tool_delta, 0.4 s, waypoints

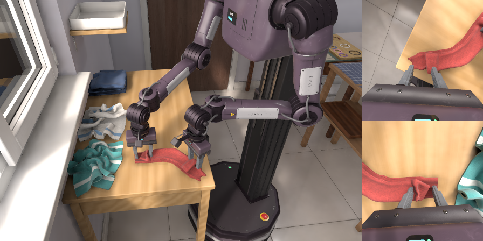R -147 799 754, 1 100 0, -99 1 -16, 46. L 55 751 678, 0 100 1, -52 -1 86, 44. Base. Camera 1577, 0 64 77, 100 0 0

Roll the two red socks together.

R500500506 L500500500500500500500 B500500500
